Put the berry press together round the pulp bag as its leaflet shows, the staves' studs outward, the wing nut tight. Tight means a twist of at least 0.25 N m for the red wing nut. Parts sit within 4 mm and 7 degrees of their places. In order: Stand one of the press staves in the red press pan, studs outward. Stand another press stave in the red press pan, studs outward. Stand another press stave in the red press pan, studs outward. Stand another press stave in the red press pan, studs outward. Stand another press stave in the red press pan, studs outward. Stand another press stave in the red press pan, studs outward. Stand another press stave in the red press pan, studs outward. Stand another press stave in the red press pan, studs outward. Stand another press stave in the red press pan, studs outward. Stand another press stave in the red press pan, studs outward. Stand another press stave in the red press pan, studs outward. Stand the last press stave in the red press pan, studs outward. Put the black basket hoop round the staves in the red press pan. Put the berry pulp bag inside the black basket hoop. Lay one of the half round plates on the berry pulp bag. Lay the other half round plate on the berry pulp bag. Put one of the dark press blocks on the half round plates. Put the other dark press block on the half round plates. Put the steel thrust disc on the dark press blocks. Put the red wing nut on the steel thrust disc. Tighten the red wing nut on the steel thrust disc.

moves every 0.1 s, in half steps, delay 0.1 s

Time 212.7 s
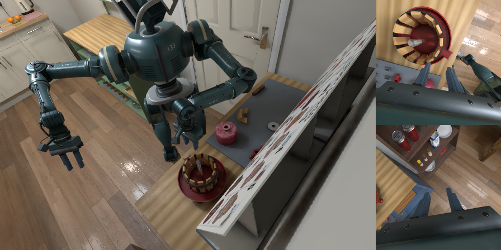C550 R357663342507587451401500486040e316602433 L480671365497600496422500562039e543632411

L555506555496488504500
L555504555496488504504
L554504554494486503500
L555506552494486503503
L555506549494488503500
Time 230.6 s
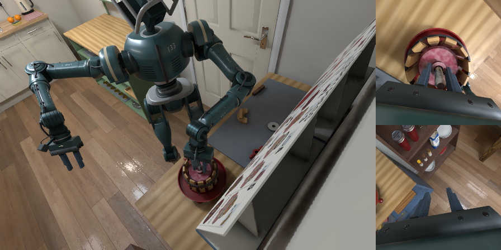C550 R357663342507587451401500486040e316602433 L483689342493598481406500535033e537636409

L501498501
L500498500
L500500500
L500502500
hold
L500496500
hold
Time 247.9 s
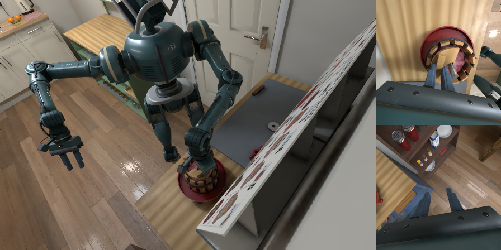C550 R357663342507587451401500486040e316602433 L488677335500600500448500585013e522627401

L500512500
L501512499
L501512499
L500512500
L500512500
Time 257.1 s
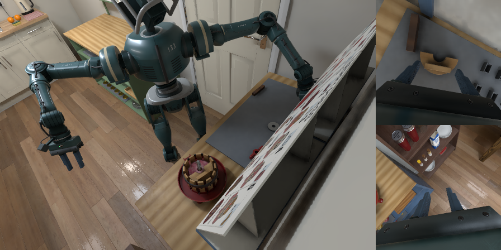C550 R357663342507587451401500486040e316603433 L631708428533592480449500414087e578618493

L503510497
L503508497
L504508498
L503508500500500500503
L501506499
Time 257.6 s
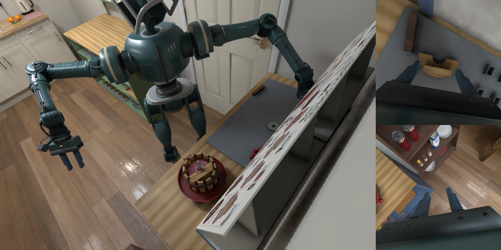C550 R357663342507587451401500486040e316603433 L632710428533592480449500414087e578620492

L501504499
L501504499
L503502500500500500503
L500500500500500500497
L500500500
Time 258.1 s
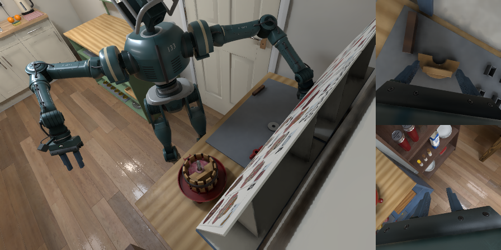C550 R357663342507587451401500486040e316603433 L632711427533592480449500414086e578621491

hold
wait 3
L500500500500500500460
L500500500500500500460
L500500500500500500460
L500500500500500500460
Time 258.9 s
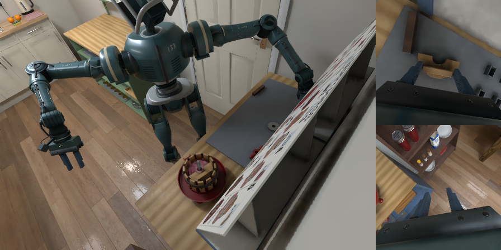C550 R357663342507587451401500486040e316603433 L632711427533592480449500414069e578621491

L500500500500500500490
L500500500500500500490
L500500500500500500490
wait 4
L499494501
L496488502
L496478502
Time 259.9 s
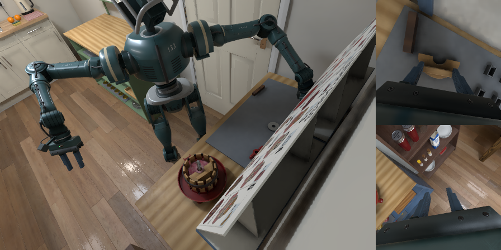C550 R357663342507587451401500486040e316603433 L632710428534592480449500414069e578620492

L493472502
L487466505
L479464505
L465466500500502500500
L450470494500506500500
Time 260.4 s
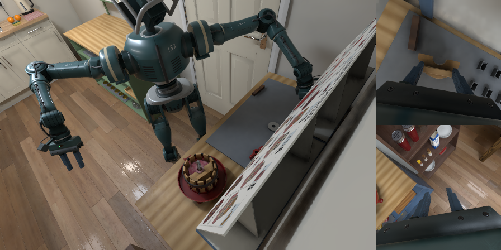C550 R357663342507587451401500486040e316603433 L627702428534592480449500414069e577614496

L442472495500506500500
L436472495500506500500e491482527
L433472492500506500500
L432474488499508501500
L429478485501508501500
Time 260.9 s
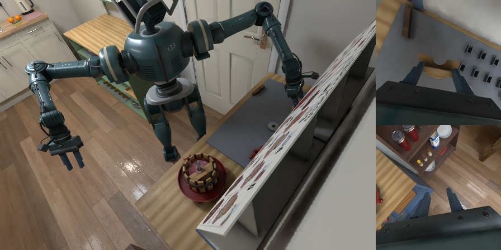C550 R357663342507587451401500486040e316602433 L611694426533592478444500417069e574609503

L424478478501508501500
L421478470500508500500
L418480464500508500500
L415482459500508500500
L415482456499510501500
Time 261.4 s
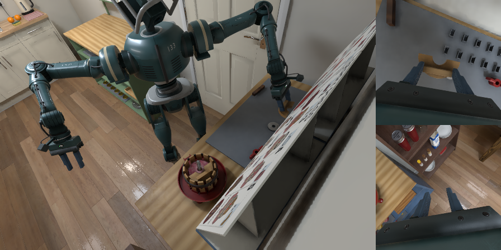C550 R357663342507587451401500486040e316602433 L590689418531592476438501422069e575610501

L415482453499510501500
L414480452500510500500
L414480452500508500500
L415482456500508500500
L415484456500510500500
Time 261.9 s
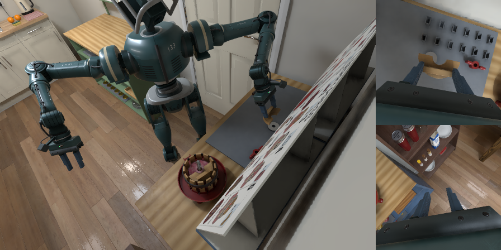C550 R357663342507587451401500486040e316602433 L567684406529592473432500427069e578619490

L417484454499510499500
L418484453499508499500
L417484454500508500500e498540415
L417482454500510500500
L417480454500510500500
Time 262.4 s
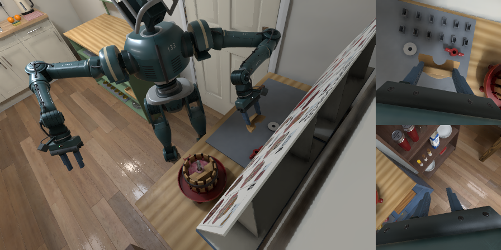C550 R357663342507587451401500486040e316602433 L545679394527592471426501433069e578630468

L417482454499508501500
L418484456499508501500
L420484457500510500500
L418484458500510500500e459514406
L418486458500508500500e455510411
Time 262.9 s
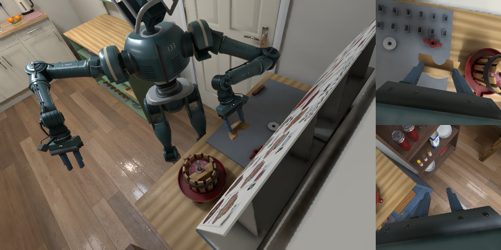C550 R357663342507587451401500486040e316603433 L524675383524592468421500439069e570637444

L418490458500506500500e450506417
L422490460499506501500e451490424
L425492462499506501500e454470429
L430492464e454466435
L432492464500504500500e452474441
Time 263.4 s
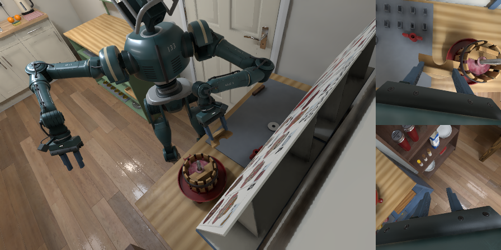C550 R357663342507587451401500486040e316602433 L503673372523592467418500443069e557634424

L434496465501504501500e450474445
L435496464501504501500e449474449
L434494465500504500500e445484453
L434494468499504501500e442494459
L437494471499504501500
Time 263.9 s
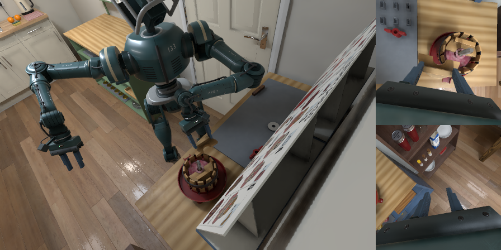C550 R357663342507587451401500486040e316603433 L486671363522592467416500446069e543629410

L443494471
L454498467500502500500
L468502464500502500500
L489506465
L508508469
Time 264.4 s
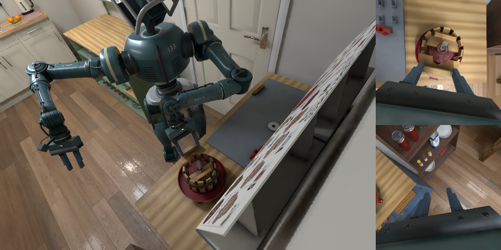C550 R357663342507587451401500486040e316603433 L476671354521592467415500447069e532629405

L516510474
L518508475
L512506481
L510504487
L505502494
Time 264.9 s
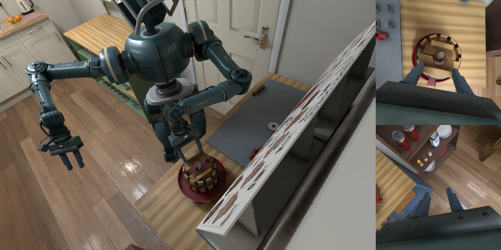C550 R357663342507587451401500486040e316603433 L479673349521592467415500447069e532629405

hold
L500500500
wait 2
L500502500
L500506500
L500510500
L500510500
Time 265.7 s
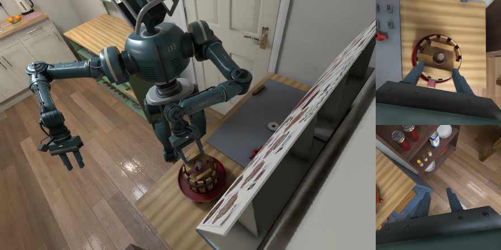C550 R357663342507587451401500486040e316603433 L479674348521592467415500447069e532630405

L500510500
L499510499
L499512499
L500512500
L500512500
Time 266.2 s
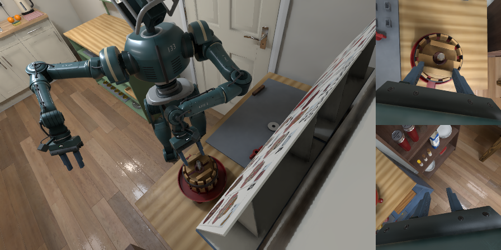C550 R357663342507587451401500486040e316603433 L479677348521592467415500447069e532631405

L500512500e501498501
L500512500
L500512500
L501514501
L500510500
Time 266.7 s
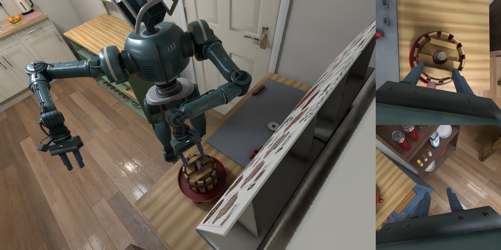C550 R357663342507587451401500486040e316602433 L479681348521592467415500447069e532632406

L500508500
L500508500
L500506500
L500506500
L499504501
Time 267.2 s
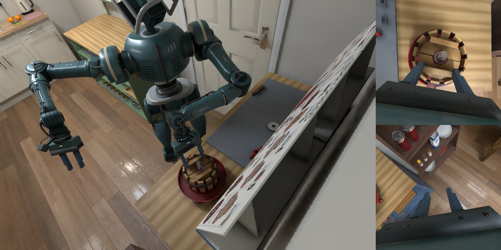C550 R357663342507587451401500486040e316602433 L479683348521592467415500447069e532633406

L499504501
hold
L500502500
L500502500
L500504500
hold
L500500500
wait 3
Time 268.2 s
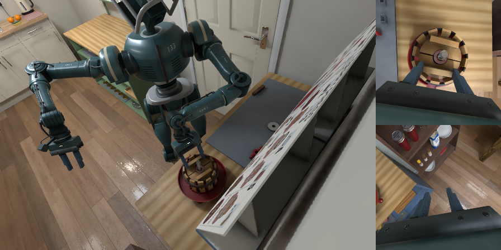C550 R357663342507587451401500486040e316602433 L479684348521592467415500447069e532634406

hold
hold
L500500500500500500514
L500500500500500500503
hold
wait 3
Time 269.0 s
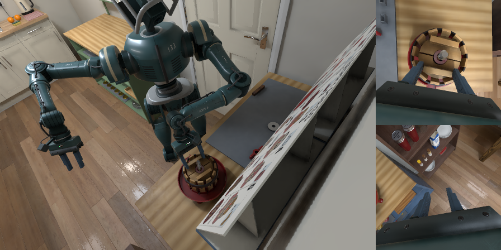C550 R357663342507587451401500486040e316602433 L479684348521592467415500447072e532634406

L500494500
L500488500
L500480500
L500476500
L500470503
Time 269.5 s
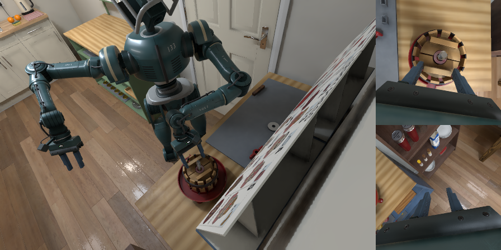C550 R357663342507587451401500486040e316602433 L479681348521592467415500447072e532632406

L502468507500500500503
L515472517
L533482526500498500493
L552494532500496500500
L562500536499494499491
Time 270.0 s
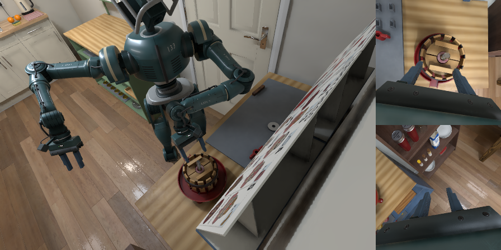C550 R357663342507587451401500486040e316602433 L484674353521592467415500447070e539630409

L568500539499494499500e560496538
L572498540499494499497
L572498540499494499500
L571502542500494497500
L571504542500492497500
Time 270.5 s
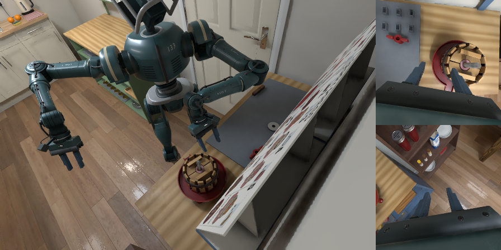C550 R357663342507587451401500486040e316602433 L502674363524591466418500442063e555630421

L573508542499492499496
L576510545500492500500e556494566
L576510550500494500500e554490573
L576508553499494499500e550492581
L578510554499492499497e545494586
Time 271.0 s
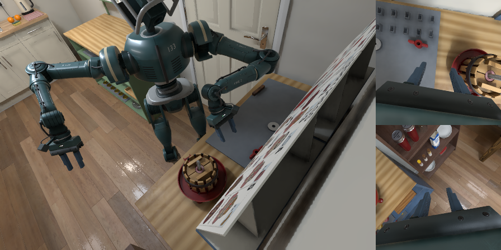C550 R357663342507587451401500486040e316603433 L519676374526591467422500438059e567629435

L579514553499490499507e539492589
L579516553500492497500e534490590
L579514553500492497500e530486594
L581514551499492499497
L581514551499492499507
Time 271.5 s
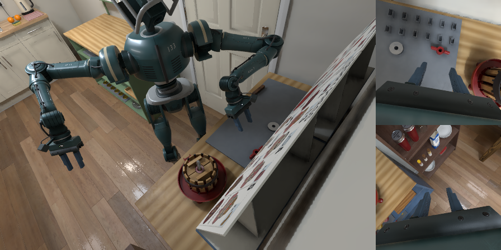C550 R357663342507587451401500486040e316602433 L542679389530590468427500432056e578626464

L581516554499492499505
L582514553499492499500
L582514553499492499500
L581514551500492497500
L579512553500492497497
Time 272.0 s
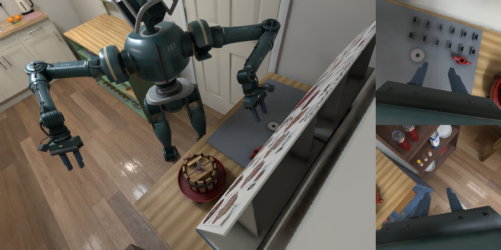C550 R357663342507587451401500486040e316602433 L564683403534589469432500427051e579619488

L579512553499492499500
L578514552499492499500
L578514552499490499500e482480557
L579514553499492499497e480484553
L581514554499492499507
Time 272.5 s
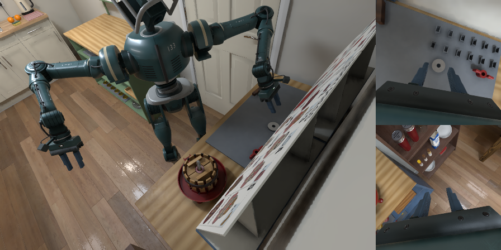C550 R357663342507587451401500486040e316602433 L585687417537588471438500422045e574613504

L582512556499492499500
L581514554500492497500
L582514550500492497500
L579514544499492499500
L576514542499492499497
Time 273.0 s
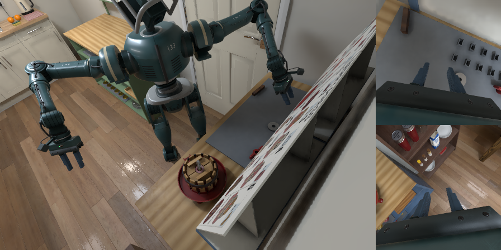C550 R357663342507587451401500486040e316602433 L606691430541587472443500418045e570608512

L572512538499492499507
L570514533500494497500
L570516528500494497500
L569518524499494499500
L567516519499494499500
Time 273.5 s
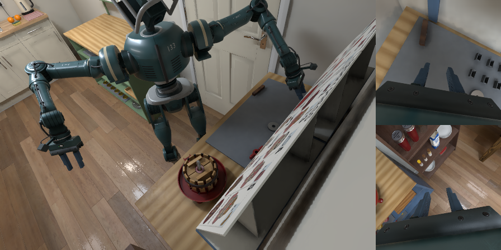C550 R357663342507587451401500486040e316602433 L625695439543586474449500414042e571608510

L564514517498494496500
L563514515498494496503
L561518514500494497500
L554522507500496500495
L544526500499498499500
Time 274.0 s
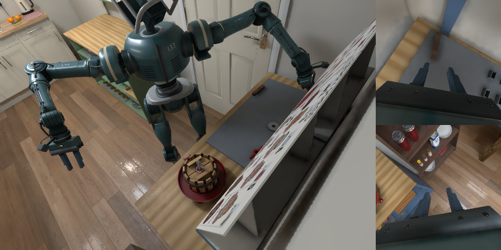C550 R357663342507587451401500486040e316602433 L641699443546585475453500412045e574611505

L531528496
L521528492
L517526491
L514524494
L511520497
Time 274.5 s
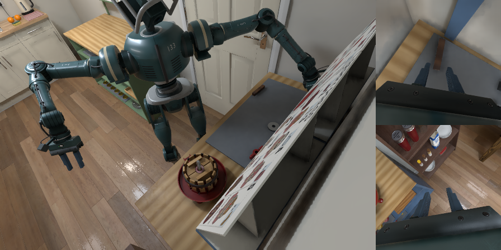C550 R357663342507587451401500486040e316602433 L649706442547585475454500411040e577617496

L508514497
L506506497
L501502499
hold
L500500500
hold
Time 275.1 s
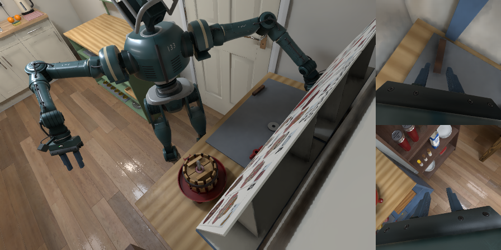C550 R357663342507587451401500486040e316602433 L651709441547585475454500411040e578618494

hold
L500502500
L501506499
L503510497
L504510496
L504510496
L503512497
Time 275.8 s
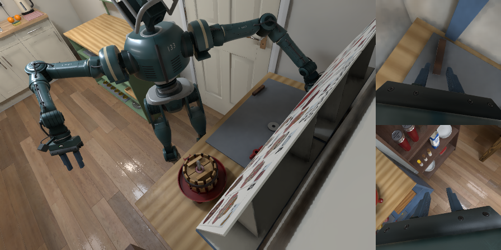C550 R357663342507587451401500486040e316602433 L651711440547585475454500411040e578620492

L504512498
L506510500
L506510497
L506510497
L504510498
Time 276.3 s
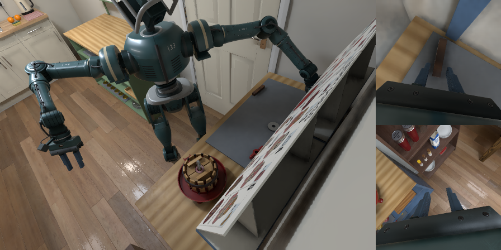C550 R357663342507587451401500486040e316602433 L652714440547585475454500411040e578622490

L503508500
L504506498
hold
L501502499
hold
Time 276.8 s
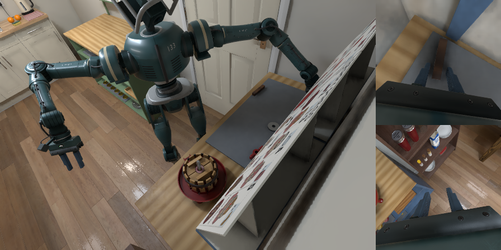C550 R357663342507587451401500486040e316602433 L653715439547585475454500411040e578623488

hold
hold
L501500501500500500460
hold
L500500500
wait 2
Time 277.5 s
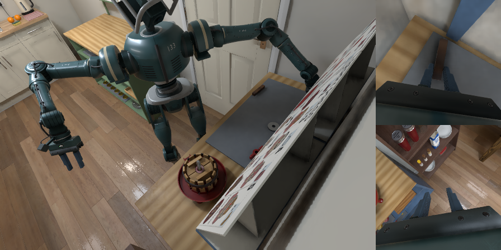C550 R357663342507587451401500486040e316602433 L653715439547585475454500411019e578623488

hold
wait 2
L499496501
L496488502
L492478503
L487472505
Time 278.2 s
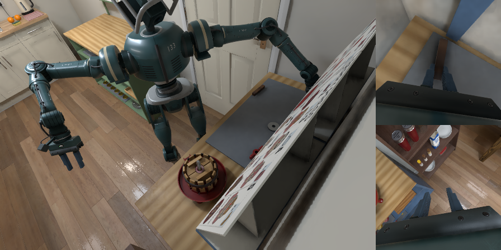C550 R357663342507587451401500486040e316602433 L653714440547585475454500411019e578622490

L486466506
L480462503
L466466498500502500500
L450470492500504500500e488480541
L440474488500506500500e488484541
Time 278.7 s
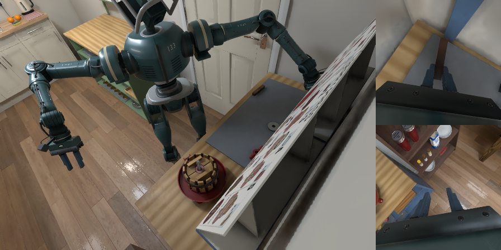C550 R357663342507587451401500486040e316602433 L647705440547585475453500412019e576615499

L435476488501506501500
L432476488
L430480486500506500500
L429478479500508500500
L427476475499508501500
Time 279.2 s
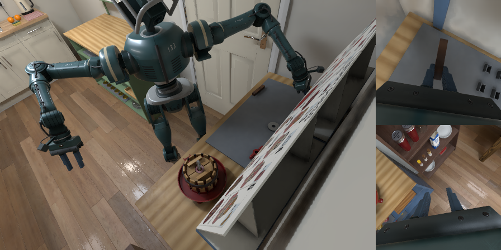C550 R357663342507587451401500486040e316602433 L629699437546585473448501414019e573611508

L424476470499506501500
L421474464500508500500
L415472456500508500500
L412474450500508500500
L412476447500510500500
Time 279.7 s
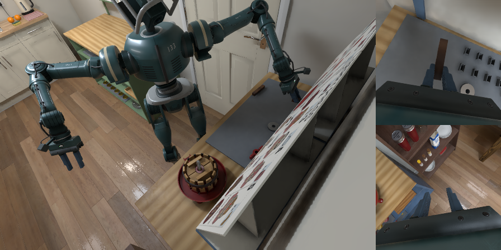C550 R357663342507587451401500486040e316602433 L610692429544585470443500418019e571609510

L412478447501510501500
L411480446501510501500
L412478444500508500500
L412478444499508501500
L411478446499510501500
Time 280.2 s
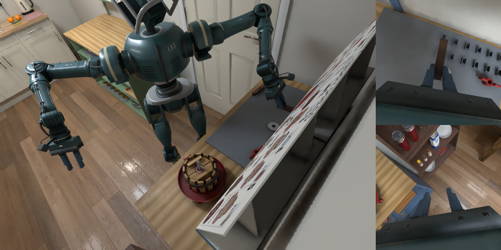C550 R357663342507587451401500486040e316602433 L585686413541585467436500423019e576614500

L411476446500510500500
L412474447500510500500
L412476447500510500500
L414478449500508500500e510524411
L415476447500508500500
